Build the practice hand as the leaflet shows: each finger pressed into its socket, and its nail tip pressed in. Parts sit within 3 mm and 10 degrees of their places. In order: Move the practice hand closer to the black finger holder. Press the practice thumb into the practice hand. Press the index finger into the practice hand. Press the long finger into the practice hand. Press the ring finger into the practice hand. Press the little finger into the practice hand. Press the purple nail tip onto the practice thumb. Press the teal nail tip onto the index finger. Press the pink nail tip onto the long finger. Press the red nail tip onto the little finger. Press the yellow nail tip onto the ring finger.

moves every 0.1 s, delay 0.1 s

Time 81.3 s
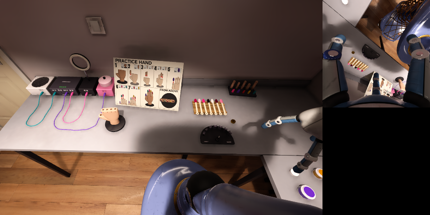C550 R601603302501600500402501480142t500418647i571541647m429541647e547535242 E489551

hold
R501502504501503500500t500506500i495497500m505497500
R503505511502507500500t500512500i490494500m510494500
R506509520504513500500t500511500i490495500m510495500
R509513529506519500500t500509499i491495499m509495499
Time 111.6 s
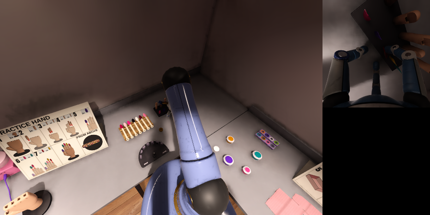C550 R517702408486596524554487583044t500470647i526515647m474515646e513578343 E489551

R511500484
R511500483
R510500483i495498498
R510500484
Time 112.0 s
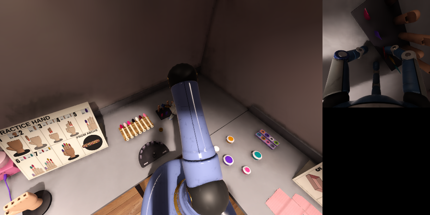C550 R522702401486596524554487583044t500470647i525515647m474515646e518574343 E489551

R511500483
R511500483
R511500483
R511500483i496498499
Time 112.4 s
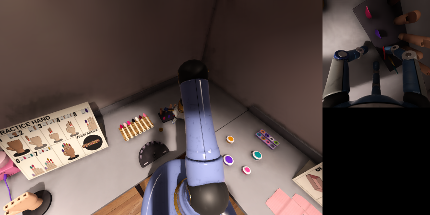C550 R526702394487596524554486583044t500470647i525515646m474515646e526570342 E489551

R510500483
R510500484i499499500
R510500484i503501501
R510500483e524496494
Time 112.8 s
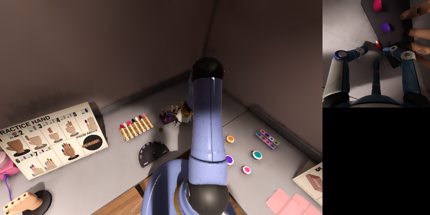C550 R531702387487596524554487583041t500470647i522513645m474515646e536567340 E489551

R510501482e538499492
R509501481499500500500e562504487
R510499481i501501500e566508483
R509499482e548507483
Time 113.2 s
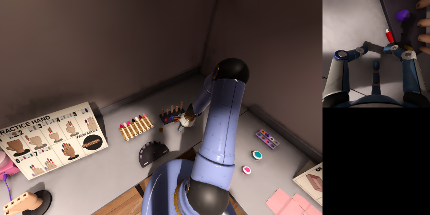C550 R536702378487596523554487583043t500470647i525514646m474515646e562567334 E489551

R507500482e529504487
R506500482e521502489
R507500482e520502489
R507501482e519503488
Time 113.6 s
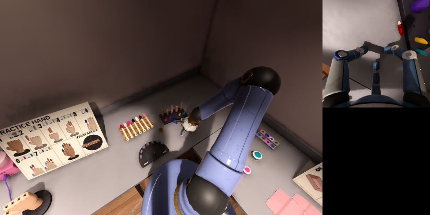C550 R539702371487596523554487583044t500470647i526515646m474515646e571568330 E489551

R507500483e518503488
R507500482e517502488
R507500482e516501487
R507500482e514501487
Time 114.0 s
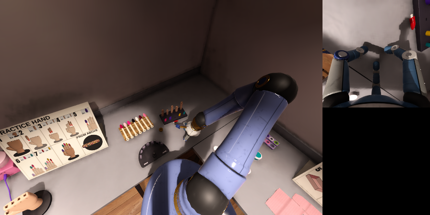C550 R542702364487596523554487583044t500470647i526515646m474515646e579569324 E489551

R506500483e513501488
R505500486e511501490
R504500490e508500492
R503500493e505500495
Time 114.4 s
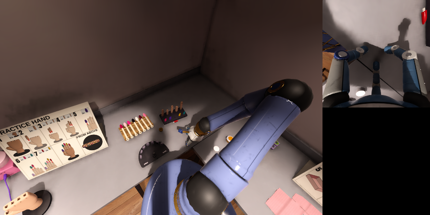C550 R545702356487596523554487583044t500470647i526515646m474515646e585570319 E489551

Re502500498
hold
hold
hold
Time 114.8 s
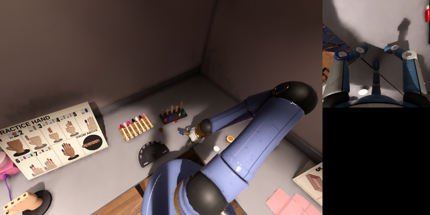C550 R546702355487596523554487583044t500470647i526515646m474515646e587570317 E489551

hold
E507501
E528505
E560512
E593518
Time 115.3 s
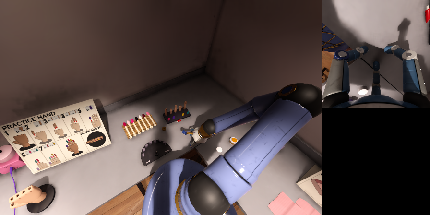C551 R553702352488596524559487580044t500470647i526515646m474515646e592570312 E493552

E615522
E621523
E608521
E581515
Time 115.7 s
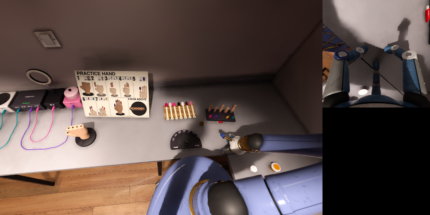C556 R602700316501596527589487543044t500470647i526515646m474515646e618568263 E520557

hold
hold
hold
hold
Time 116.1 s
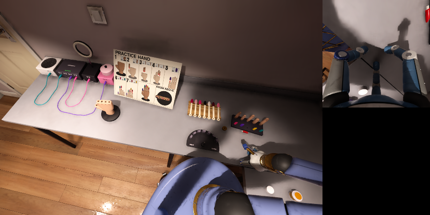C559 R617699293506596526596487523044t500470647i526515646m474515646e621568238 E533559

hold
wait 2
R500488499t500496500i504502500m496502500
R500475500t500490500i509505500m491505500
R496464503t500486500i513507500m487508500
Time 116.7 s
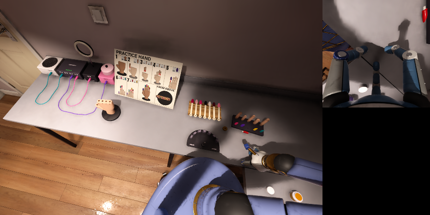C559 R617696292506596526596487523049t500467647i528516646m472516647e619565238 E533559

R492458508500499501500t500484500i514508500m486508500
R484464516499499502500
R478471525499499502500e437466560
R475474528499499502500
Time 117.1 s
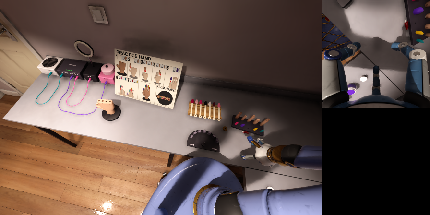C559 R612680298505596526596488524082t500450647i542524646m458524647e599544254 E533559

R470472530499498503500
R467468537498498503500
R463467540497498503500
R459467540498498504500
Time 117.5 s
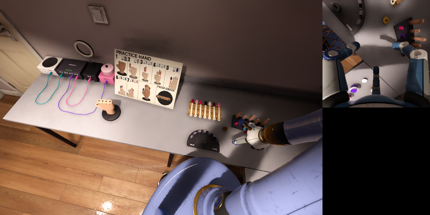C559 R599666312501597524596493527084t500449647i543525646m457525647e571535269 E533559

R454471538498498504500
R450477535498498504500
R446484531498497505500
R443491526498497505500
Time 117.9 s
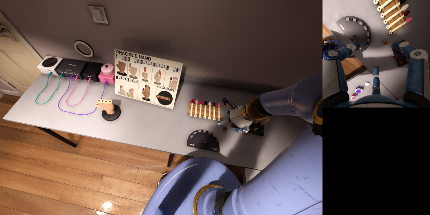C559 R577655328495598521595499530084t500449647i543525646m457525647e556532268 E533559

R440495524499498505500
R438497523499498506500
R437499522498497506500
R438499521498497506500
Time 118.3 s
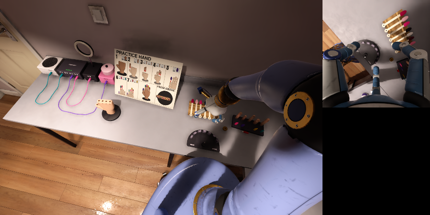C559 R550652338487598517594507533084t500449647i543525646m457525647e548533270 E533559

R438500522499497506500
R436502523499497506500
R435502523499498506500
R435501522499498506500
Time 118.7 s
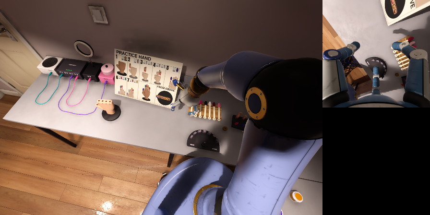C559 R523653347480597513592514537084t500449647i543525646m457525647e541536277 E533559

R437501520499497506500
R438501519499497506500
R439500519499498507500
R437499520499498507500
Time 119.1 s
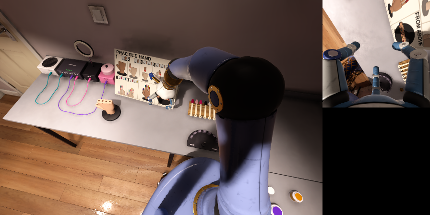C559 R495653355472596509589522540084t500449647i543525646m457525647e531543285 E533559

R437500518499498506500
R436503515499498506500
R436506510500498507500
R436508505500498507500
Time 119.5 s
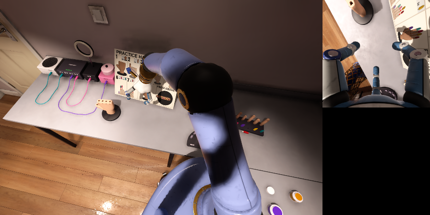C559 R466653362465594505586529543084t500449647i543525646m457525647e520553293 E533559

R437507500500498506500
R437508495499498506500
R439508492499498506500
R443508491500498506500
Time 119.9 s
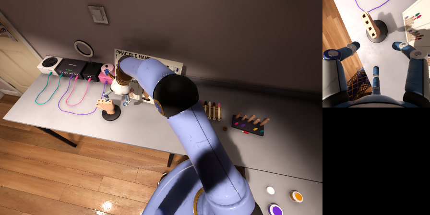C559 R438656360458591502582536545084t500449647i543525646m457525647e509564297 E533559

R453506493500499505500
R464504496500499504500
R476503498
R485503499
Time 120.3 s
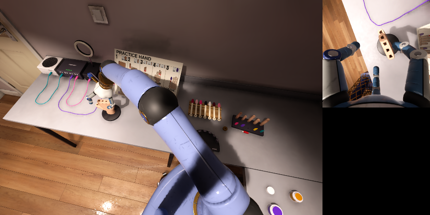C559 R419659357454589501579540546084t500449647i543525646m457525647e499575298 E533559

R493502500500500502500
hold
hold
hold
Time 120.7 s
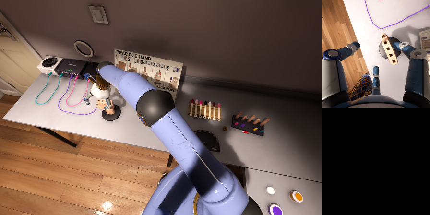C559 R416659356453588500578542546084t500449647i543525646m457525647e497578298 E533559

hold
R506506506500502500500
R510512511500503500500
R508519509
R503523504
